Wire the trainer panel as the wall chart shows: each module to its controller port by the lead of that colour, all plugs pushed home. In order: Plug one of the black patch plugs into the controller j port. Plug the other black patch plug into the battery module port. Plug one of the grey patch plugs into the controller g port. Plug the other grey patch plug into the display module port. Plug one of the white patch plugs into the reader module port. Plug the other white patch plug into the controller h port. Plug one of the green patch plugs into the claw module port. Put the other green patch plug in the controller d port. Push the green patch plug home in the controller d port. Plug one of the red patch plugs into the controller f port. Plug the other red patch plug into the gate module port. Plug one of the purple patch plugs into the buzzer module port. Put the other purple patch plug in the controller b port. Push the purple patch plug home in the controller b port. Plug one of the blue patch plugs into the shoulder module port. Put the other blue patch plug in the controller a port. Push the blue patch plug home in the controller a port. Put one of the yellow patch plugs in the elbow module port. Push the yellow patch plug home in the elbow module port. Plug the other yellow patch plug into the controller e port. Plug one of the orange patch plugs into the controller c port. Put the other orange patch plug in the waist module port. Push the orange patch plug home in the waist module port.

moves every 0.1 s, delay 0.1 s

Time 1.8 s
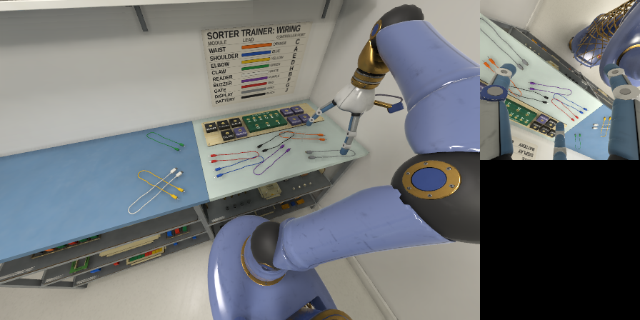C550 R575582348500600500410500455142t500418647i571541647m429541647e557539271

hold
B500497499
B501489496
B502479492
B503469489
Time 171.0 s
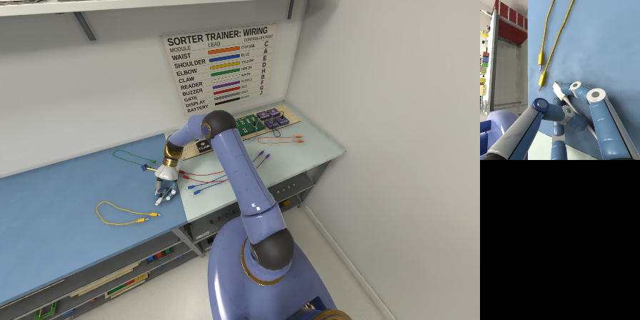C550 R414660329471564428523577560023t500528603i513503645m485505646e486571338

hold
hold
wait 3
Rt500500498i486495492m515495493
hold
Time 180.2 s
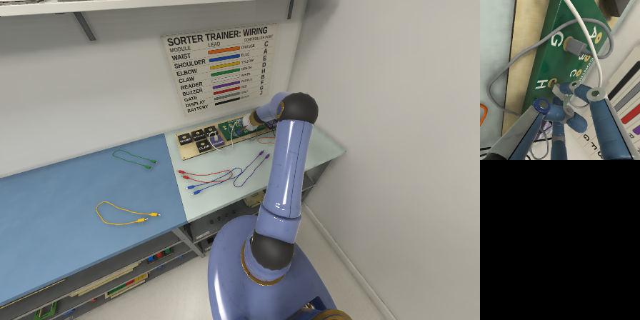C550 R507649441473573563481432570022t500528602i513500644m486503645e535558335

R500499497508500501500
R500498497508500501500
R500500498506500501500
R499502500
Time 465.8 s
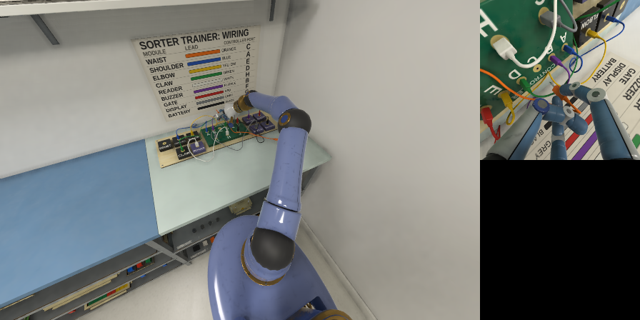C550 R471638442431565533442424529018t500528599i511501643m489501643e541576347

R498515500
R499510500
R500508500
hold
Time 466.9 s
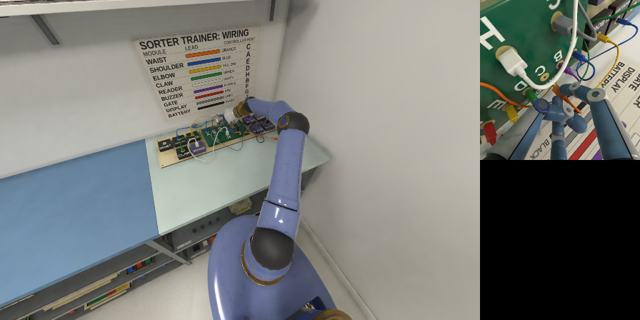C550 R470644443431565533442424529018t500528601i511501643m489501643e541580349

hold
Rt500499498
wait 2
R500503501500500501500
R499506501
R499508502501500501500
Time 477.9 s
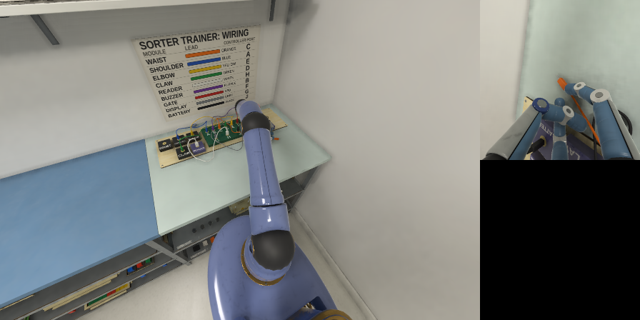C550 R548655427572569499431572500026t500529603i515509646m485508646e512582352

R509512499
R503510499
R501507499
R500504500
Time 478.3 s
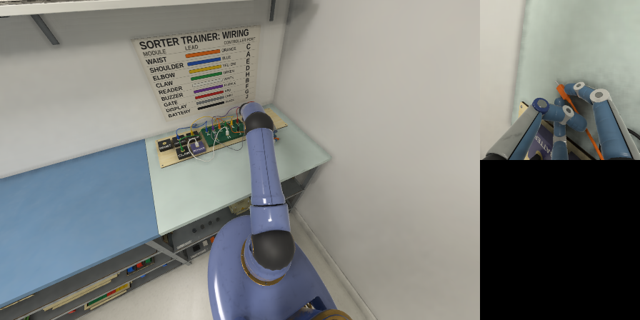C550 R552659426571570500430571499025t500528603i515508646m485507646e515582352

R500503500i501502502m501503501
Ri501505503m500506502
Ri501507503m500509502
Ri502510504m500511503
Ri485495493m515496493
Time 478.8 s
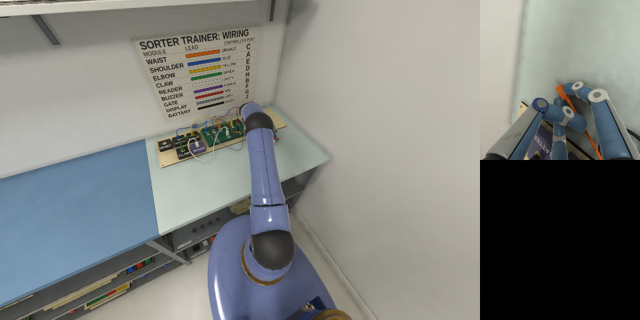C550 R552659427571570500430571500024t500529603i514506646m485507646e515582353

Ri486494492m514494492
Rm512495493
Ri489499495m510499496
Ri489501496m510501497
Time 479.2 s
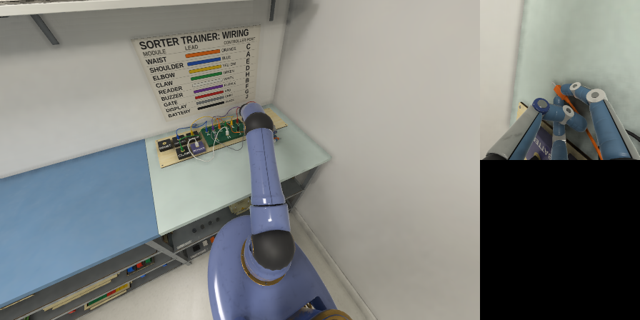C550 R552660426571570500430571499019t500529603i512503645m488504644e515583352

R500500500
Rt500499497
hold
hold
hold
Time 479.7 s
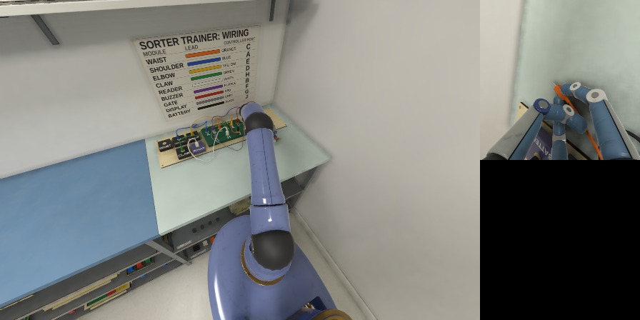C550 R552660426571570500430571499019t500528600i512503645m488504645e515582353

hold
Ri486495492m514495492
Rt500500501
hold
Rt500501502i486498493m513497493
hold
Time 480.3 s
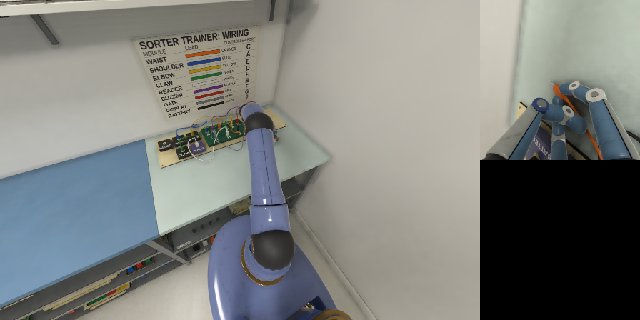C550 R552660426571570500430571499018t500528601i512501644m489502644e515583353

Rt500500498
hold
hold
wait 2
R500487499
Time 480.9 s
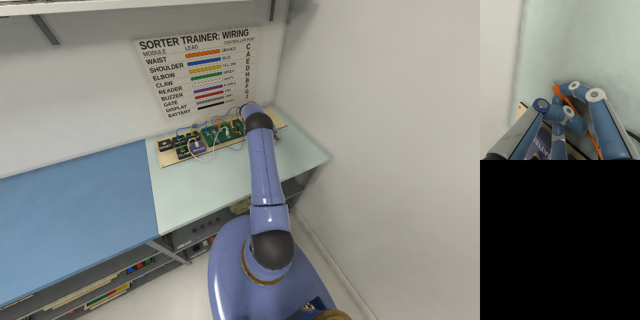C550 R552660426571570500430571499018t500528599i512501644m489502644e515583353

R501472497
R500458494e505475488
R498451492500501501500
R498448490500502504500
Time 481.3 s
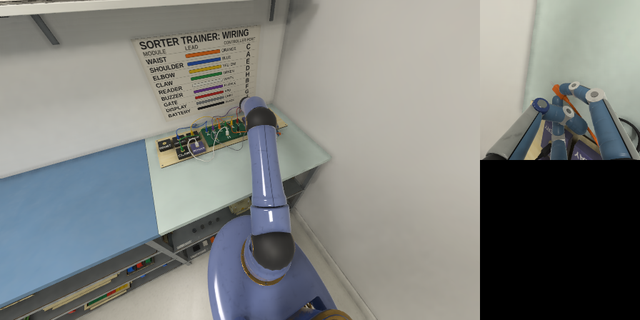C550 R552648425571570500430571499018t500528599i512501644m489502644e516576350

R498448488500504507500
R496448486500506510500
R491449486500508514500
R490449485500509516500
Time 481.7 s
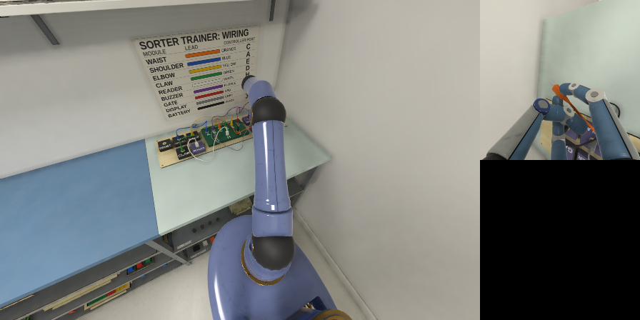C550 R550626420562578497422562504018t500528599i512501644m489502644e519564342

R490451484501509517500
R488453483502509517500
R484454481503509518500
R479455481503510518500
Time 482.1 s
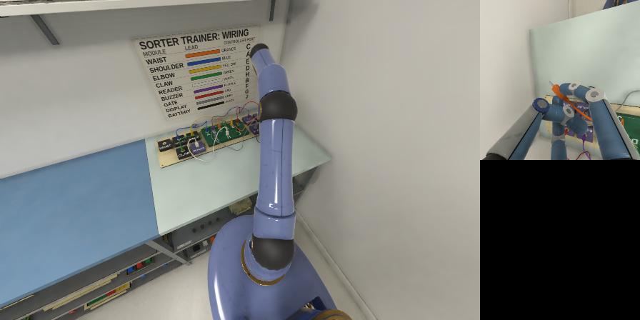C550 R544605413541591493411542516018t500528599i512501644m489502644e523558337

R475456481503510517500
R470460482504509517500
R466463482505509517500
R463469483505510517500
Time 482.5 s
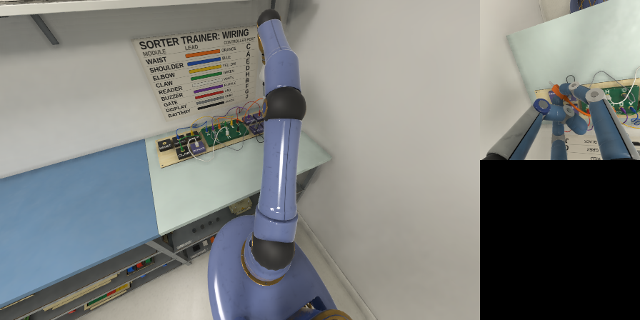C550 R532588405517598495406518530018t500528599i512501644m489502644e525552331

R460475486505509517500
R457479488506509517500
R455481488507509517500
R453485488508509517500
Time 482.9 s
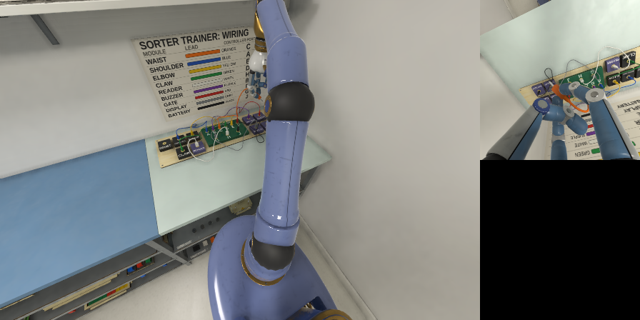C550 R515577399494600503410493543018t500528599i512501644m489502644e525545322

R451490488508509516500
R450496489509510516500
R450500490510510516500
R450504491510509516500
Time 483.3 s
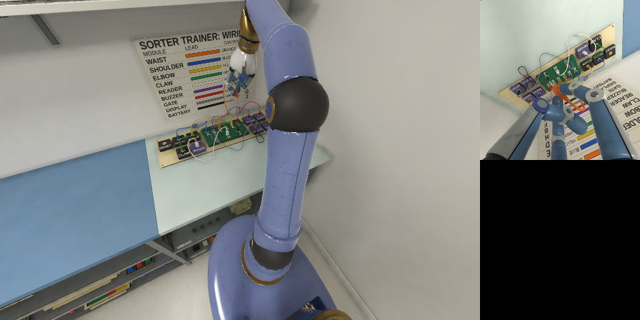C550 R494574394474595518420469552018t500528599i512501644m489502644e523537308

R450508492510509515500
R450512493511509514500
R450514493512509514500
R450517495512509514500
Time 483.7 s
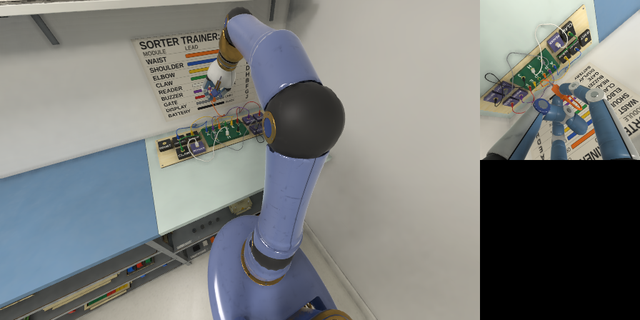C550 R472577391459584535436446554018t500528599i512501644m489502644e520533293

R450520497512509513500
R449521498510508511500
R448522498508506508500
R450522501506504505500
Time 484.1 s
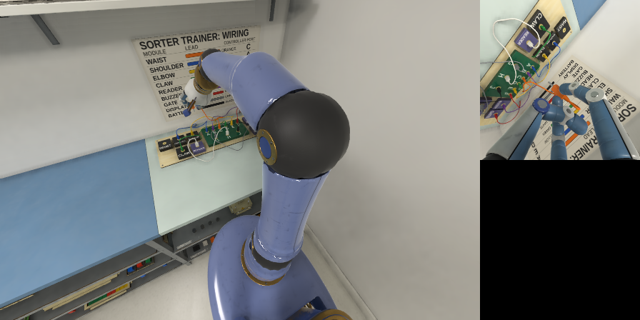C550 R451585391452570552452429552018t500528599i512501644m489502644e518531285

R452522503504502503500
R452524505
R451526506
R453528508
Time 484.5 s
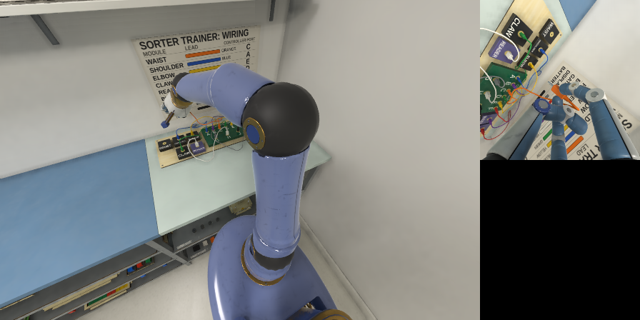C550 R431595392451567556456425550018t500528599i512501644m489502644e513533294

R456530510
R458532513500500501500
R459533516
R461535521
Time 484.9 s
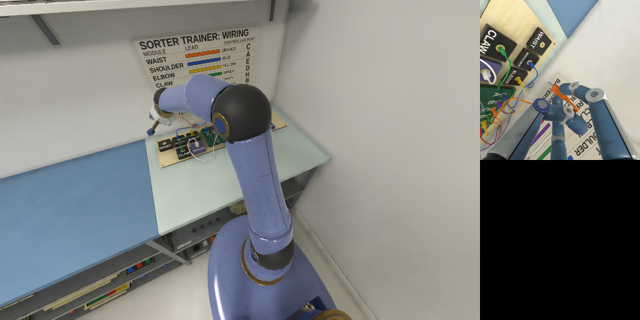C550 R413607396451567556456425550018t500528599i512501644m489501644e501539306

R465537523501500501500
R471541523
R477543521
R485543515
